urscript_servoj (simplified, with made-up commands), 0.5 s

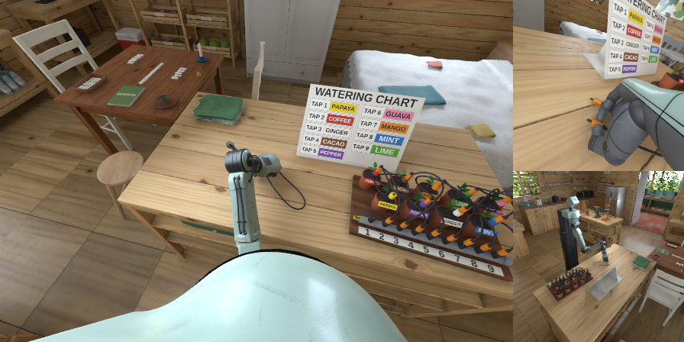R joints -23 13 114 -32 -99 63, 613 118 839, 20 14 -97, 66 -75 3, 0, tips 23 41 129, 25 68 132, 8 53 77, -14 52 68. Torso joints 550. Base. Camera 102 18 1522, 59 15 -79, 25 -97 0
servoj([-0.3998, 0.2349, 1.9869, -0.5672, -1.7309, 1.0954])
rq_move(254)
set_thumb([0.023, 0.041, 0.129])
set_index([0.025, 0.068, 0.132])
set_middle([0.008, 0.053, 0.077])
set_ring([-0.014, 0.052, 0.068])
set_torso([0.550])
set_base([0.000, 0.000, 0.0000])

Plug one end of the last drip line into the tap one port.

servoj([-0.3748, 0.2281, 2.0383, -0.5231, -1.7157, 0.9979])
rq_move(255)
set_thumb([0.023, 0.046, 0.126])
set_index([0.026, 0.062, 0.129])
set_middle([0.008, 0.054, 0.076])
set_base([0.000, 0.000, -0.0001])
